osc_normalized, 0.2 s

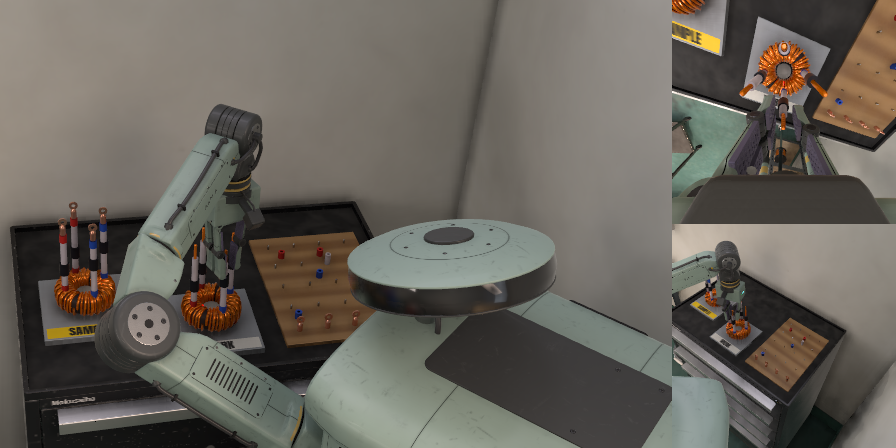R 595 -166 147, 0 0 -100, -35 -94 0, 22. Base. Camera -288 1022 1244, 41 -72 -56, -83 -56 10

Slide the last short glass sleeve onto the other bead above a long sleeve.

[-0.013, -0.006, 0.156, 0.000, 0.000, 0.000, 0.64, 0.000, 0.000, 0.000]
